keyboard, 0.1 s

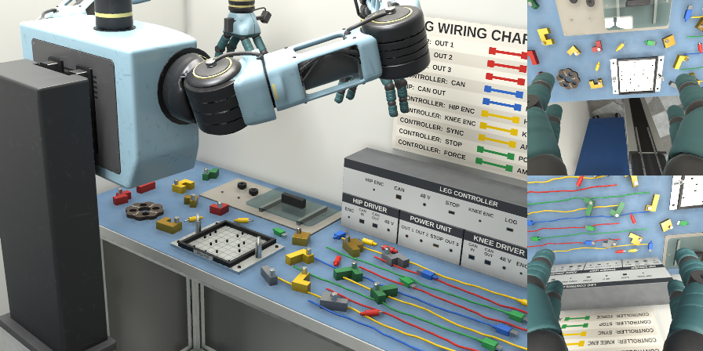R 216 398 1417, 0 100 0, -72 0 70, 112, tips 19 -66 131, 19 66 131, -19 66 131, -19 -66 131. L -48 404 1704, 0 100 0, 72 0 -70, 112, tips 19 66 131, 19 -66 131, -19 -66 131, -19 66 131. Base. Camera 787, 0 37 93, 100 -1 0

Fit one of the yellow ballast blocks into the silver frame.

B 21 -5 0.8
